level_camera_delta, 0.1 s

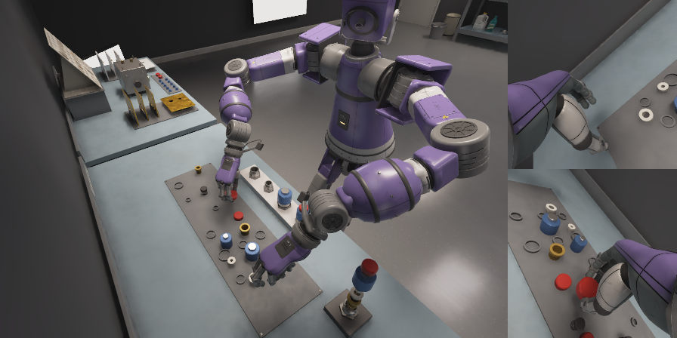R -91 701 689, 0 100 0, -43 0 -90, 32, tips 15 23 124, 25 70 125, 7 70 125, -10 42 56. L 40 626 342, 0 100 0, 92 0 40, 62, tips 15 -8 125, 23 -85 125, 6 -85 125, -10 -41 65. Base. Camera 789, -1 65 76, 100 2 0

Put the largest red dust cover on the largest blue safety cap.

R555480500501495499486t502523494i498489497m500488496r500500500 L500500500500500500501t500500500i500500500m499500500r501500500 B500500500
